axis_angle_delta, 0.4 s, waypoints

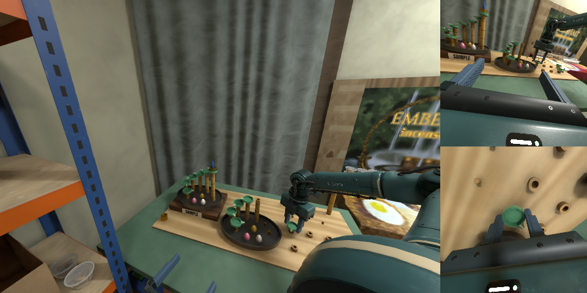R 290 -574 45, 0 0 -100, -99 16 0, 43. L 344 -157 111, 33 -94 7, -94 -34 0, 110. Base. Head -38 18. Camera 103 -57 527, 75 -58 -31, -61 -79 0

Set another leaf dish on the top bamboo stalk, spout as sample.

right position: 1.1 0.9 11.9; rotation: 0.01 0.01 -1.00 6.6; gripper: 4.0
left position: 0.0 0.0 0.0
